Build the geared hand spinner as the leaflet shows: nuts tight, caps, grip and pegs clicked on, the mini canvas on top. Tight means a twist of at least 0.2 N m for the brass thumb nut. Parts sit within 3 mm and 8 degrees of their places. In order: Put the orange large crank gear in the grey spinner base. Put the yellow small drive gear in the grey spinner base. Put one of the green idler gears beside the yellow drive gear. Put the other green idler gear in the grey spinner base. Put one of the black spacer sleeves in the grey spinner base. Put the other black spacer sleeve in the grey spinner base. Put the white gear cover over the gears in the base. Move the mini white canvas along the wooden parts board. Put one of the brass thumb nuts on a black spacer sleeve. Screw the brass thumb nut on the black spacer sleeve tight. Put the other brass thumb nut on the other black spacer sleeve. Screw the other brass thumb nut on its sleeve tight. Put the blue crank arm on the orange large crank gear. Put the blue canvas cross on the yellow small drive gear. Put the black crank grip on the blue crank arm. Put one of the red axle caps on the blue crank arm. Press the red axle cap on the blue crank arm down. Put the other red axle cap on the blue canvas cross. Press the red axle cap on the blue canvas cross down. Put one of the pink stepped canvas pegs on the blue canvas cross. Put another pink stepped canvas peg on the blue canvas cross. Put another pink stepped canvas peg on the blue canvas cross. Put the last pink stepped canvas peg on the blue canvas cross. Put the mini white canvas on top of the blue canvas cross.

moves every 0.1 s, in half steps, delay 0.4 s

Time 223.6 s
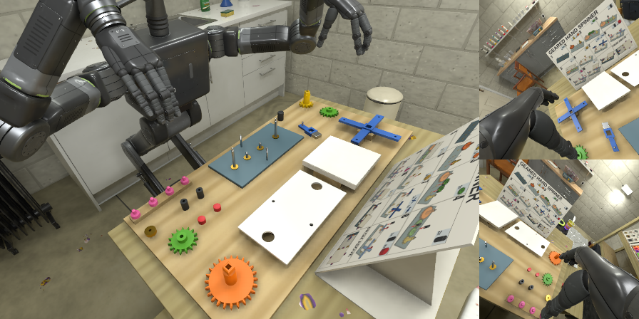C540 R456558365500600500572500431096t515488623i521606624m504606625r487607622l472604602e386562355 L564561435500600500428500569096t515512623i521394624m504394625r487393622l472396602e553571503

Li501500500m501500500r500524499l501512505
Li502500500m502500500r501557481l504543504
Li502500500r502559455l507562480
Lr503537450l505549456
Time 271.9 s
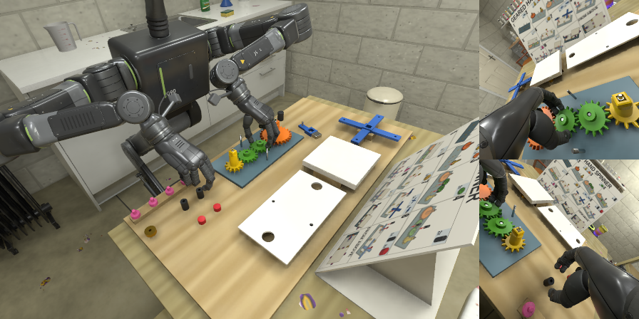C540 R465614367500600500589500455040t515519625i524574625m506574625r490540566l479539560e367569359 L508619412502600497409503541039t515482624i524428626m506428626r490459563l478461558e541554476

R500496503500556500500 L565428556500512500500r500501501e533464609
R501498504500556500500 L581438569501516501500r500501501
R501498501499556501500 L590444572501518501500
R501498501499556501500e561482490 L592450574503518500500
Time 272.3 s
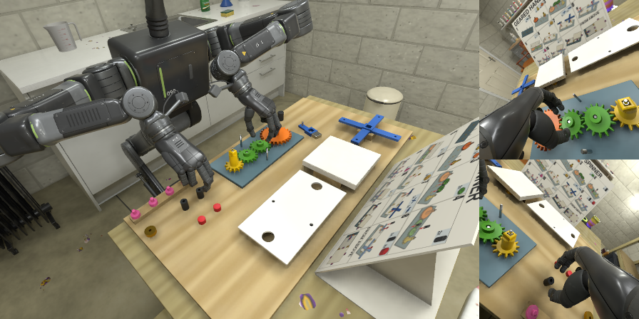C540 R465614367500600500576500435040t515519625i524574625m506574625r490540566l479539560e371568358 L511610415502600497410503543036t516480624i524429626m506428626r490459565l479461559e542549483

R499498501499556501500 L592452574503518500500
R500496503500556500500 L591454576501520501500
R497500503500556500500 L591454576501520501500
R500498503500556500500e562482500 L592454574500518500500e488526620
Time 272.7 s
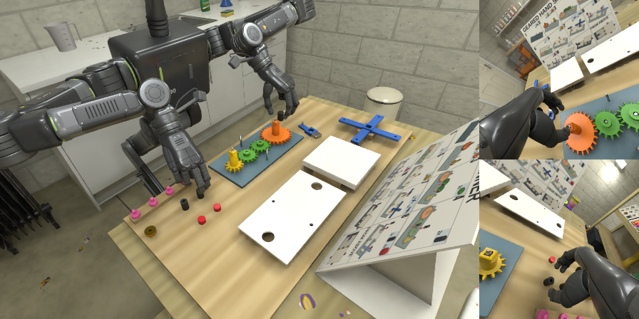C540 R466614367500600500547500412040t515519625i524574625m506574625r490540566l479539560e381566356 L527600428501600498415502553035t516478624i524429626m506428626r490460566l479461559e549548508

R499498501499546501500e551474502 L591458573503516500500e482522603
R500496500499528501500 L587464572503514500500
L574482562503512500500
L548506542500508500500
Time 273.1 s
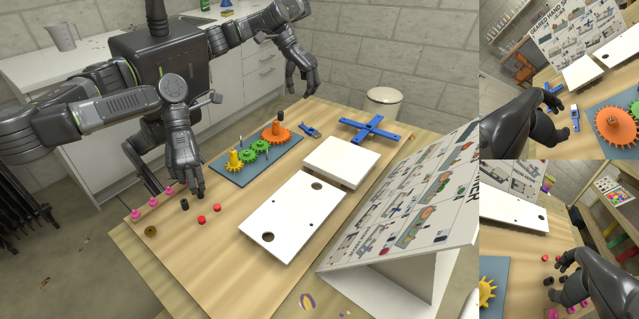C540 R465614367500600500513500401040t515519625i524574625m506574625r490540566l479539560e392564355 L545591442500600499423501563035t516478624i524429626m506428626r490460566l479461559e549552533

L526520522
hold
hold
L497498500
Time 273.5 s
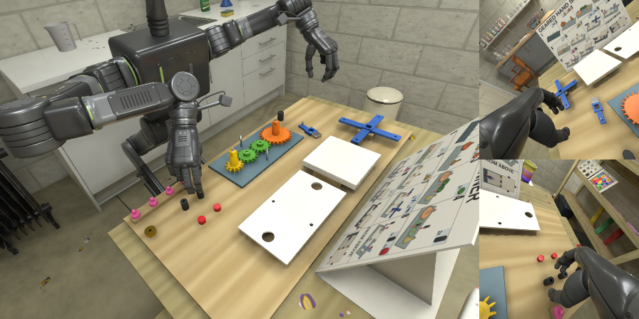C540 R466614367500600499500499400040t515519625i524574625m506574625r490540566l479539560e396561355 L559588453499600500428500569034t516478624i524429626m506428626r490460566l479461559e546557547

hold
hold
hold
hold
R496500499 L496498499
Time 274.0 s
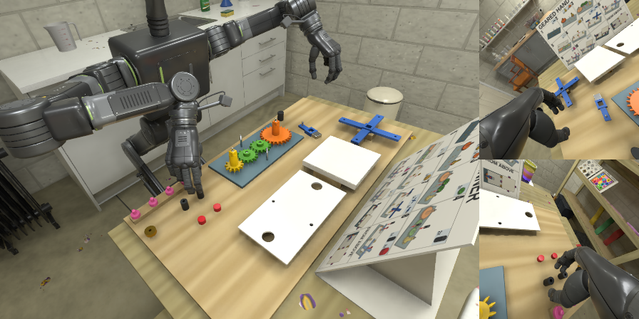C540 R466614367500600500500500400040t515519625i524574625m506574625r490540566l479539560e396561355 L560590454500600500428500569034t516478624i524429626m506428626r490460566l479461559e546559549

hold
L496498499
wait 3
R499516501e499498499
R500534500e503494500
R500542500e506496500
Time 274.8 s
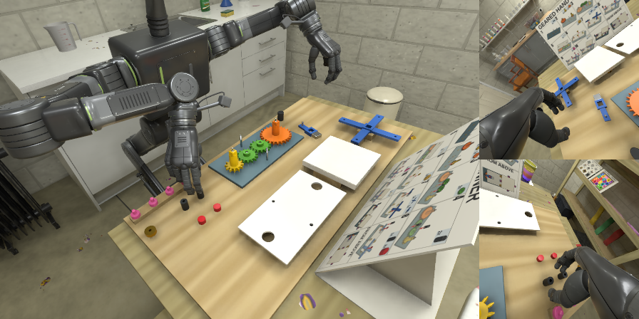C540 R465614367500600500500500400040t515519625i524574625m506574625r490540566l479539560e396561355 L560590454500600500428500569034t516478624i524429626m506428626r490460566l479461559e546559549

R499534499
R497520500
hold
R499500501
hold
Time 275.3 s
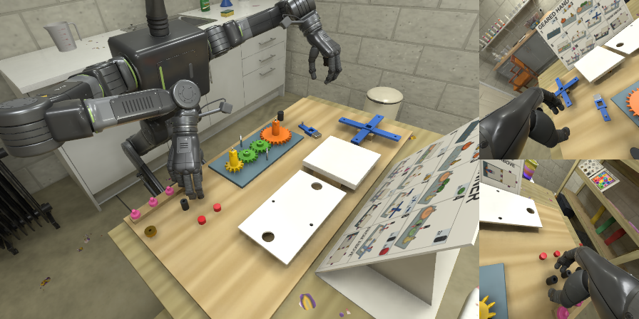C540 R466620367500600500500500400040t515519625i524574625m506574625r490540566l479539560e397561355 L560590454500600500428500569034t516478624i524429626m506428626r490460566l479461559e546559549

hold
R497498500t500506500i500495500m500495500
hold
Rt500505500i500495500m500495500
Rt500505500i500495500m500495500
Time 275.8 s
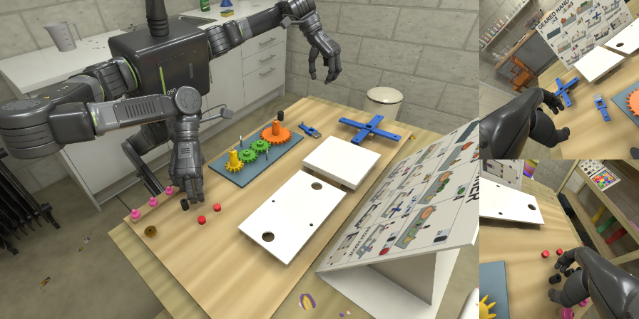C540 R466622367500600500500500400040t515519625i524574625m506574625r490540566l479539560e397562355 L560590454500600500428500569034t516478624i524429626m506428626r490460566l479461559e546559549

Rt500505500i500495500m500495500
Rt500505500i500495500m500495500
Rt500505500i500495500m500495500
Rt500505500i500495500m500495500
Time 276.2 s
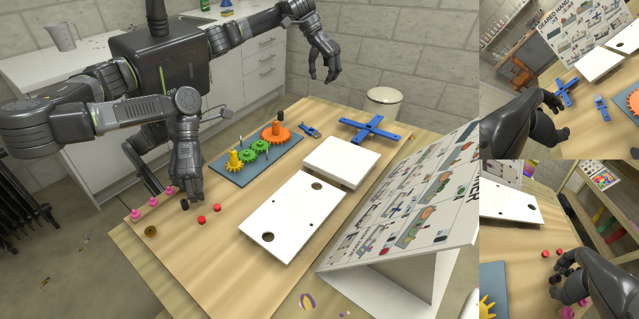C540 R465622367500600500500500400027t515526625i524568625m506568625r490540566l479539560e397562355 L560590454500600500428500569034t516478624i524429626m506428626r490460566l479461559e546559549

Rt500505500i500494500m500495500
Rt500505500i500494500m500495500
Rt500503499i499498499m500499499
Rt501508497i499497498m500498498r500500499l500500499
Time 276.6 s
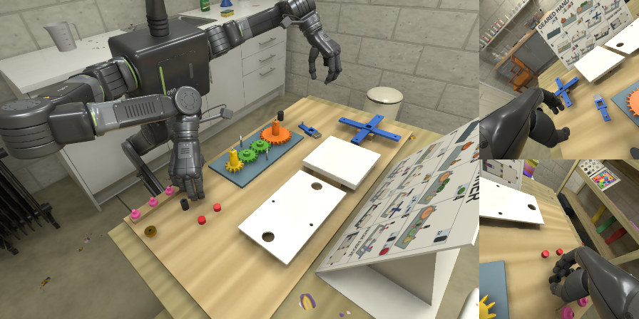C540 R465622367500600500500500400015t515532625i524562626m506561625r490540566l479539560e397562355 L560590454500600500428500569034t516478624i524429626m506428626r490460566l479461559e546559549

Rt501513495i499496497m500496497r500500497l501500497
Rt502514495i499494498m500494498
Rr500500497l501501497
Rr500500497l501500498
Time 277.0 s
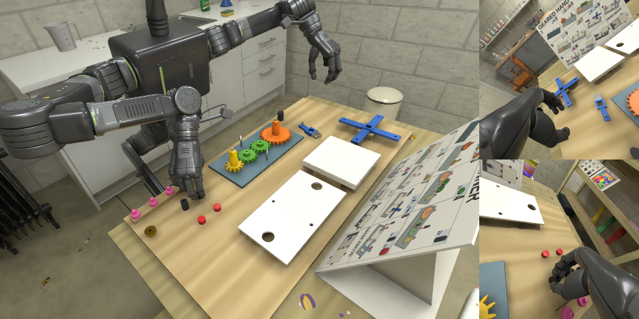C540 R465622367500600500500500400012t515533625i524560625m506560625r490540565l479539559e397561355 L560590454500600500428500569034t516478624i524429626m506428626r490460566l479461559e546559549

Rt501511497i498493498m499494497l500500498
Rr500500497l500500498
hold
R499494501t501512496m500495498r499501497l500501498
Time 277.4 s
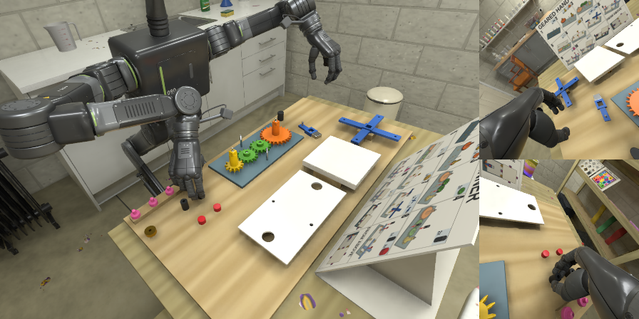C540 R465622367500600500500500400010t515535624i524560625m507560625r490540561l479540556e397562355 L560590454500600500428500569034t516478624i524429626m506428626r490460566l479461559e546559549

R501476507501504499500
R509454517501510499500e523462508
R523442542500522500500r500501499l500501498e562428519
R537442568500532500500e599404536 Le499500499
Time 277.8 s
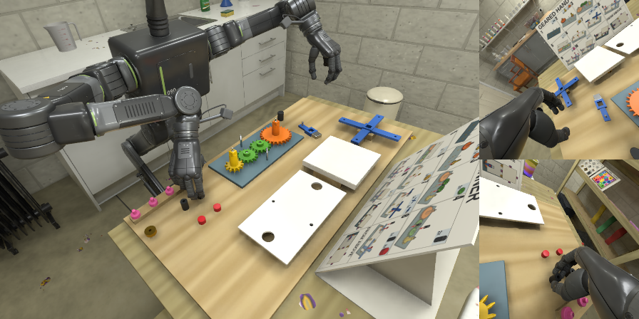C540 R465622367500600500500500400010t515535624i523560625m506559625r490540559l479540553e397561355 L560590454500600500428500569034t516478624i524429626m506428626r490460566l479461559e546559549

R549450590500542500500e625394559
R553458600500548500500r500501499e628396576
R553466603501552501500e627400597
R553470603501554501500e617410610
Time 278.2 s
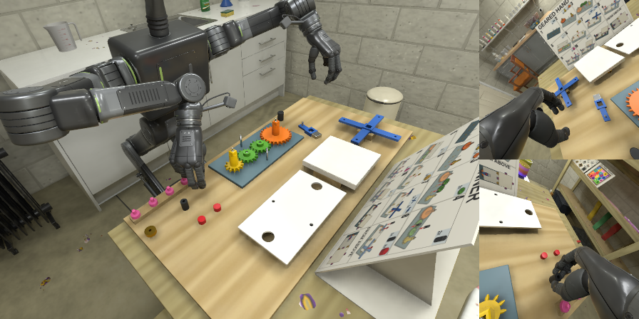C540 R469613373500600500488500401010t515535624i523560625m506560625r490542557l478542551e406551358 L560590454500600500428500569034t516478624i524429626m506428626r490460566l479461559e546559549

R554472601500552500500e604432611
R554474601500550500500e594464598
R553482597501544499500
R549492590503536500500e577520559
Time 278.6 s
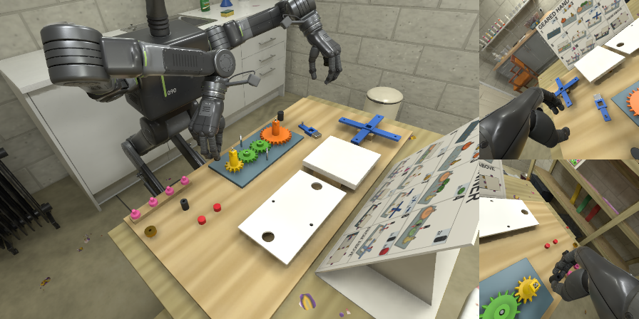C540 R480606392500600500457500410010t515535624i523560625m506560625r490542556l478542551e430531375 L560590454500600500428500569034t516478624i524429626m506428626r490460566l479461559e546559549

R534512565503522500500e561542529
R517524539503512500500e542552503
R504520513e520536491
R499508504t501507498i499495498m500497499r500501500e508518494
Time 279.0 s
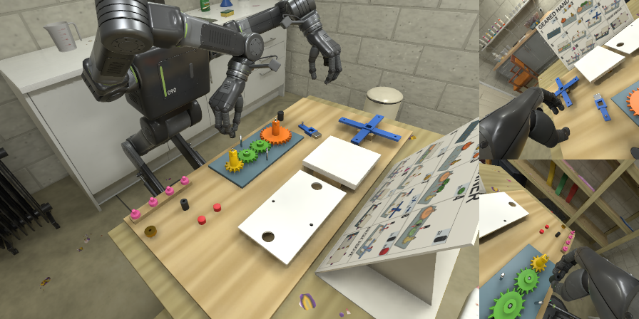C540 R490603411500600499432500426010t515535624i524560625m506559625r490542556l478542551e446528392 L560590454500600500428500569034t516478624i524429626m506428626r490460566l479461559e546558549

hold
hold
Rt501508498
hold
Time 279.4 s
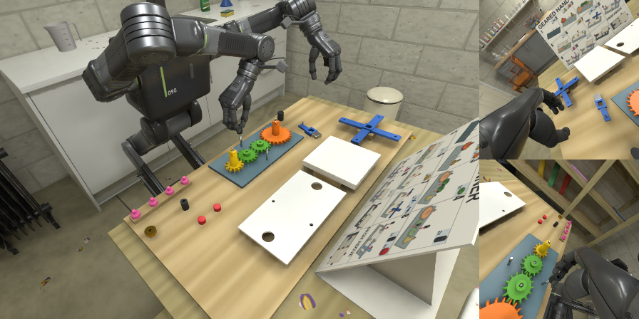C540 R493606416500600500428500430010t515535624i524560625m506560625r490543556l478542551e451535392 L560590454500600500428500569034t516478624i524429626m506428626r490460566l479461559e546558548

hold
hold
hold
R496498499
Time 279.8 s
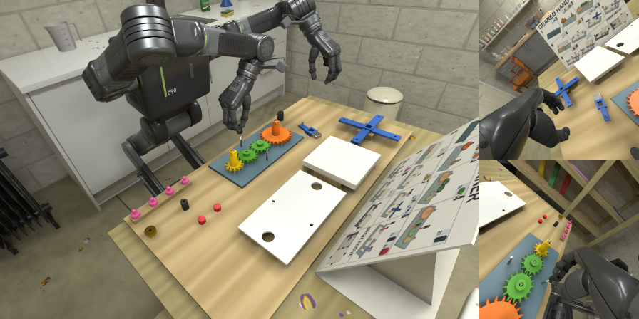C540 R493606416500600501429500430011t515534624i523560625m506560625r490543556l478542551e451535392 L560590454500600500428500569034t516478624i524429626m506428626r490460566l479461559e546559549

hold
hold
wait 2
R500502500
R500506500e508516497
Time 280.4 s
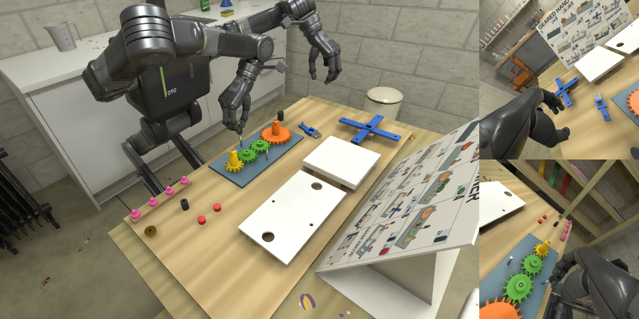C540 R493607416500600501429500430011t515534624i523560625m506560625r490543556l478542551e451535391 L560590454500600500428500569034t516478624i524429626m506428626r490460566l479461559e546559549

R500510500e510520496
R499510499e508516497
R497510500e504508499
R497510500e504508499
R497512500e508518497
R497512500e508522494
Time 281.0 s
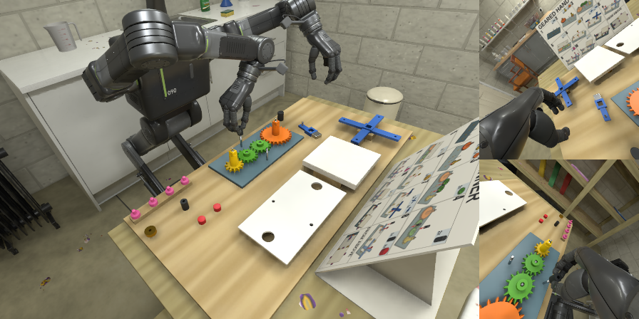C540 R493608416500600501429500430011t515534624i523560625m506560625r490543556l478542551e452537390 L560590454500600500428500569034t516478624i524429626m506428626r490460566l479461559e546559549

R497512500
R497508500
hold
hold
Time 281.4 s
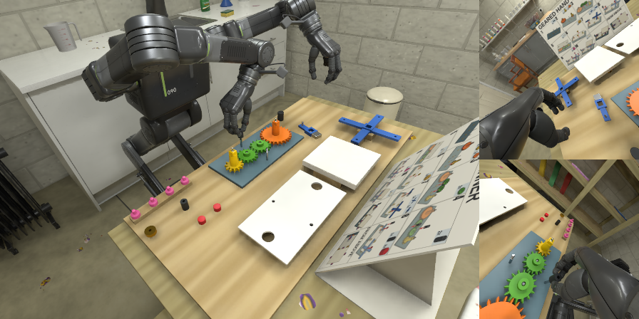C540 R493611416500600501429500430011t515534624i523560625m506560625r490543556l478542551e453540389 L560590454500600500428500569034t516478624i524429626m506428626r490460566l479461559e546559549

hold
R497514500
R497528500e510528493
R497534500e511532494
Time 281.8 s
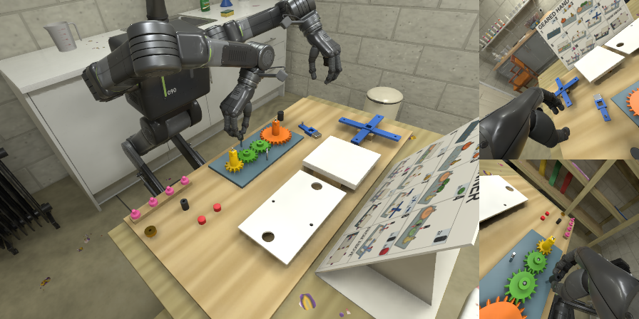C540 R493612416500600501429500430011t515534624i523560625m506560625r490543556l478542551e453541389 L560590454500600500428500569034t516478624i524429626m506428626r490460566l479461559e546558549

R497528500e510528496
R497520500e508524497
R497514500e507524496
R497506500e504518496
R497502500
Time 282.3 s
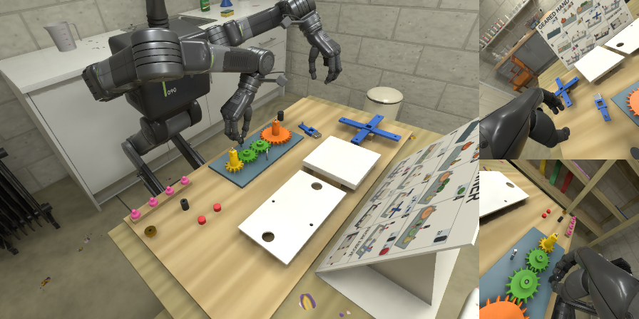C540 R493617416500600501429500430011t515534624i523560625m506560625r490543556l478542551e455546388 L560590454500600500428500569034t516478624i524429626m506428626r490460566l479461559e546558549

hold
Rt501509497i500495499m500496498
Rt501510497
Rt500505499i500497499m500498499
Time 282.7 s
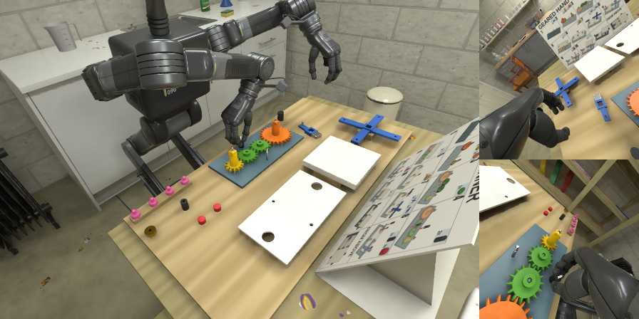C540 R493620416500600501429500430011t515534624i523560625m506560625r490543556l478542551e455549387 L560590454500600500428500569034t516478624i524429626m506428626r490460566l479461559e546558549

Rt500499500i499500500m500500501
Rt500499500i499501500m500501500
Rt500498500i499502500m500502500
Rt500498500i500503500m500503500
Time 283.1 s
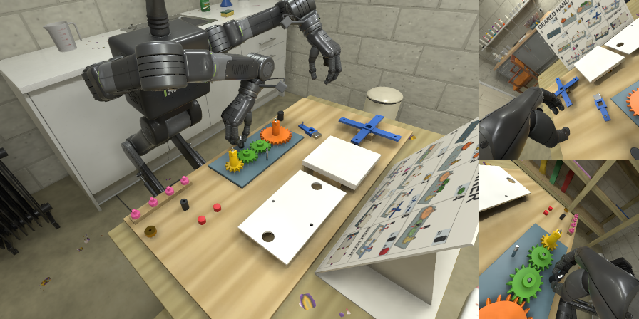C540 R493620416500600501429500430011t515534624i524560625m506559625r490543556l478542551e455549387 L560590454500600500428500569034t516478624i524429626m506428626r490460566l479461559e546558549

Rt500498500i500503500m500503500
Rt501492500i500508500m500508500r500498503l500499503
Rt501488500i500511500m500511500r500499503
Rr500498506l501498506
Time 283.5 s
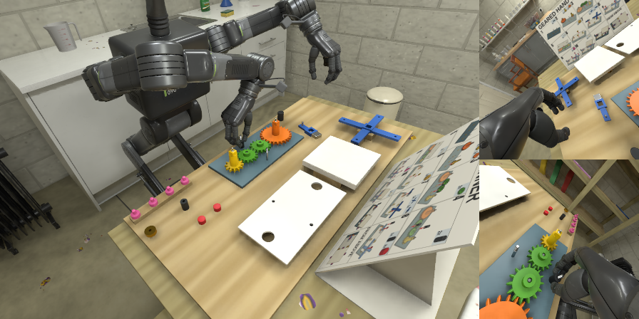C540 R493620416500600501429500430015t514532625i523562625m506561625r490543556l478542551e455549387 L560590454500600500428500569034t516478624i524429626m506428626r490460566l479461559e546558549

Rm500505500r500500504
Rr500500504l500500503
Rr500500502l500500502
R497484497r500500502l500500502e499482507 L504496490
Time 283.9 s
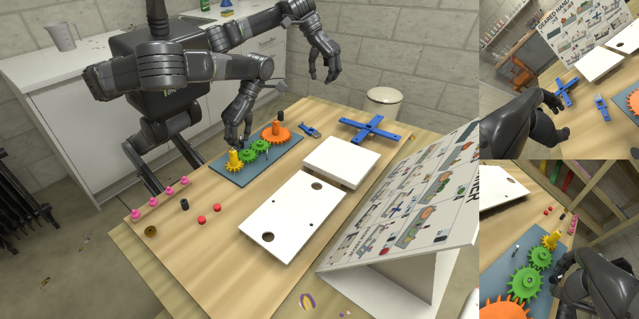C540 R493620416500600501429500430034t515522625i523571625m506571625r490542559l478541554e455549387 L560590454500600500428500569034t516478624i524429626m506428626r490460566l479461559e546558549

R497460497e490452516 L514496472
R487436482500496500500r500499501e470426510 L531496446499500501500
R470424456500492500500r500499501e446414498 L545496426494500503500
R451436427500488500500e423416481 L553498412493500504500
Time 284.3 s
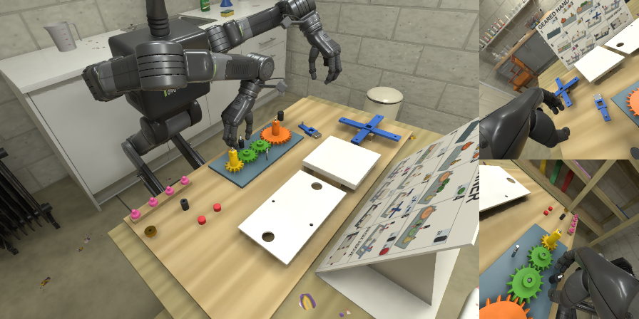C540 R493620416500600501429500430040t515519624i524574625m506574625r490541564l478540558e455548387 L560590454500600500428500569034t516478624i524429626m506428626r490460566l479461559e546558548

R439456406500486500500r500500501e411436462 L557498405493500504500
R431476396500486500500e405470443 L559498401493500504500
R429490393500484500500e405504429 L560500402492498506500
R429496393499484501500e401514430 L559504406492498506500
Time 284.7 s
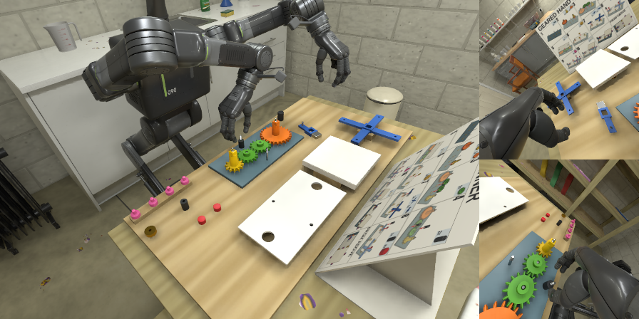C540 R490609411500600500431500428041t515519625i524574625m506574625r490540565l478539559e446533387 L567590444498600498428500569034t516478624i524429626m506428626r490460566l479461559e549556537

R430496394497482500500e396512440 L555508413493500504500
R429498393497484500500e392512450 L543520430
R429502393499484499500e389518456 L527528456497500500500
R431512396500486500500e395528461 L511528480
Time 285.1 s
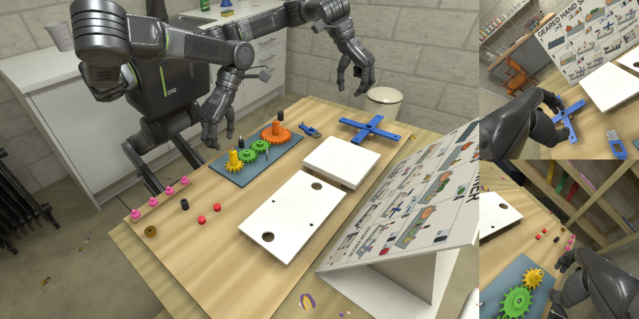C540 R478605391500600501438501421041t515519625i524574625m506574625r490541566l478539559e427531374 L578591425493600494428499569034t516478624i524429626m506428626r490460566l479461559e552555520

R436522403500488500500e405532468
R449534424499490501500
R469542455
R487538482
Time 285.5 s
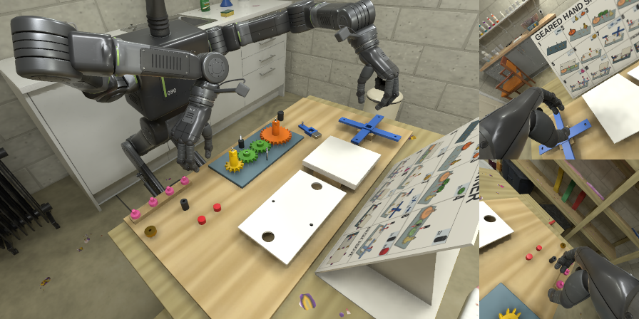C540 R465605371500600501447501415041t515519625i524574625m506574625r490541566l478539559e406534365 L586595413491599492428499569034t516478624i524429626m506428626r490460566l479461559e552557510

hold
hold
hold
L499496501
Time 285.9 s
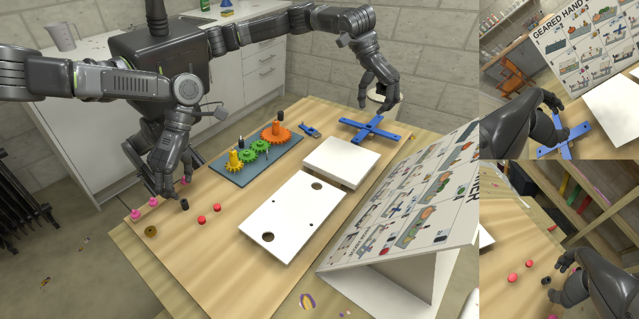C540 R457612358500600501452500412041t515519625i524574625m506574625r490541566l478539559e397539362 L586596413492599492428500569034t516478624i524429626m506428626r490460566l479461559e552557510

hold
hold
hold
hold
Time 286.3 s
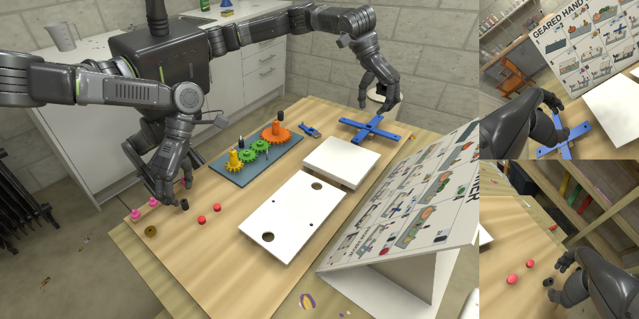C540 R457614357500600500452500412041t515519625i524574625m506574625r490541566l478539559e397540362 L586596413492599492428500569034t516478624i524429626m506428626r490460566l479461559e552557510

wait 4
R500518503
R500536503
R500544503
R500536500
R499520501
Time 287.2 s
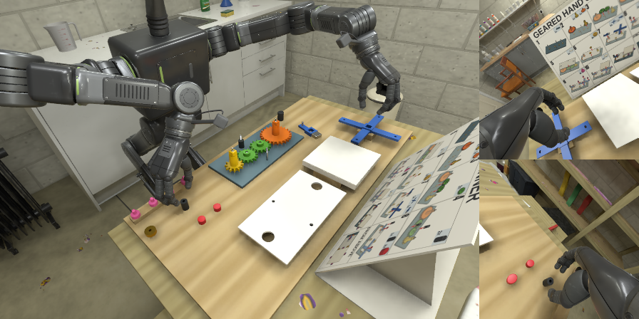C540 R457614357500600500452500412041t515519625i524574625m506574625r490541566l478539559e397540361 L586596413492599492428500569034t516478624i524429626m506428626r490460566l479461559e552557510

hold
hold
R499498501
hold
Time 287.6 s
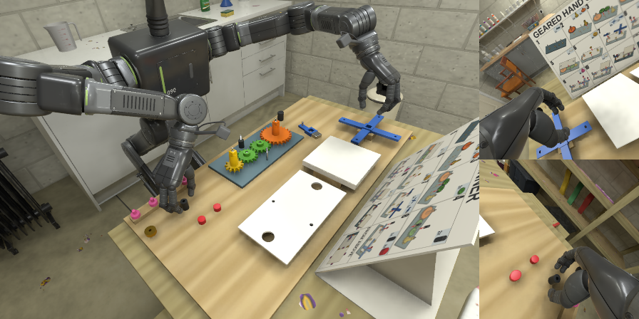C540 R457622358500600500452500412041t515519625i524574625m506574625r490541566l478539559e400543360 L586596413492599492428500569034t516478624i524429626m506428626r490460566l479461559e552557510

Rt500506500i500495500m500495500
hold
Rt500505500i500495500m500495500
Rt500505500i500495500m500495500
Rt500504500i500495500m500495500
Rt500505500i500495500m500495500
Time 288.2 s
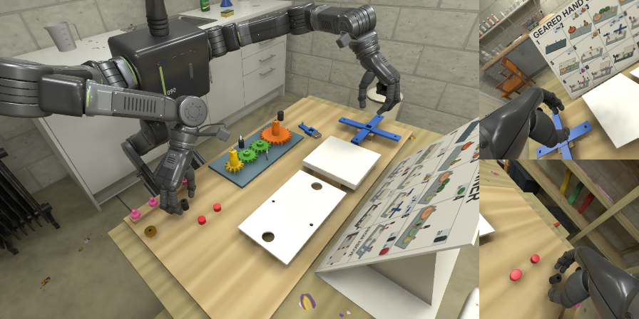C540 R457622358500600500452500412035t515522625i524572625m506572625r490541566l478539559e400543360 L586596413492599492428500569034t516478624i524429626m506428626r490460566l479461559e552557510

Rt500505500i500495500m500495500
Rt500505500i500495500m500495500
Rt500505500i500494500m500495500
Rt500505500i500494500m500495500
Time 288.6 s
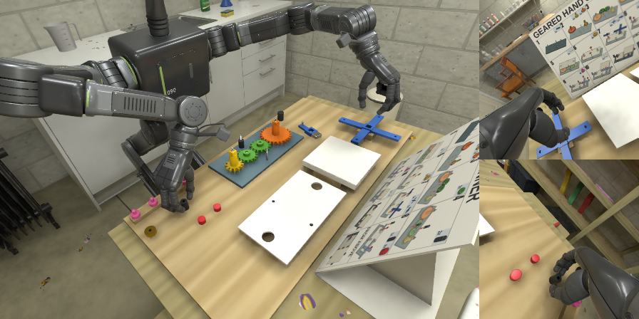C540 R457622358500600500452500412023t515527625i524565625m506565625r490541566l478539559e400543360 L586596413492599492428500569034t516478624i524429626m506428626r490460566l479461559e552557510

Rt499500500i500496500m500497500
Rt500505498i500498499m500498499
Rt501511496i499497498m500497497r500500497l500500498
Rt502515495i499496498m500495497l501500497
